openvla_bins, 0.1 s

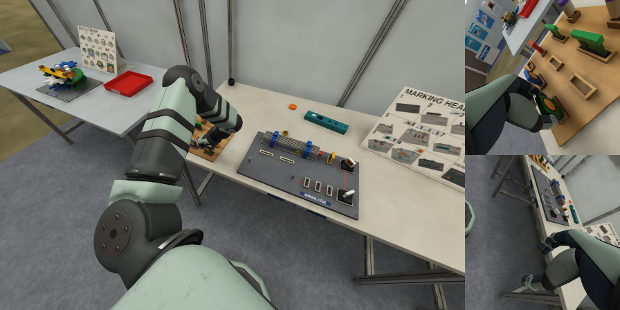R 543 434 256, 0 62 79, -26 -76 60, 51, tips 12 8 104, 20 71 105, 5 71 105, -8 34 56. L -117 -29 802, 0 62 78, 88 37 -29, 19, tips 13 -17 104, 13 -61 105, 5 -37 59, -8 -34 53. Base. Head 40 52. Camera 654, 0 -62 -78

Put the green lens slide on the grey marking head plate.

128 128 128 128 128 128 162 128 128 128 128 128 128 128 128 128 128 128 128 128 125 124 128 128 128 14 128 128 128 128 128 128 128 128 127 128 128 127 128 128 128 128 128
